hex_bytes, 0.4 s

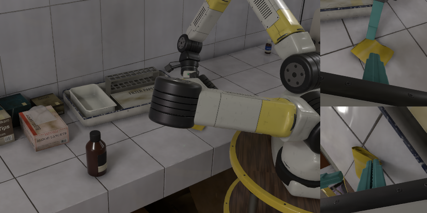R 119 821 1464, -2 76 -65, 2 65 76, 2. L 135 779 1370, 0 71 71, 100 0 0, 0. Camera 841, 1 48 88, 100 -2 0

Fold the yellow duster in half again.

800800800800800800FFF84D7A3755800800800FF2
